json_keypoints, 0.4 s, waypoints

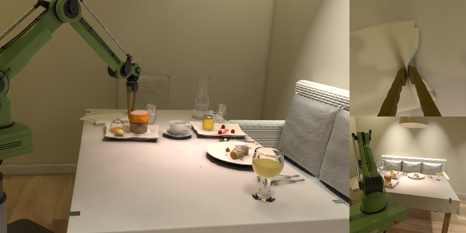R 866 -99 28, -1 0 -100, 95 -33 0, 2. Camera -790 -1472 499, 82 53 -22, 55 -83 6
{"arm": {"points": [866.5, -98.1, 147.5, 855.4, -95.1, 27.6, 876.1, -102.3, 27.5]}}

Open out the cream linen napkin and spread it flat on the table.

{"arm": {"points": [858.6, -93.2, 204.2, 846.7, -89.5, 84.2, 869.9, -97.2, 84.1]}}
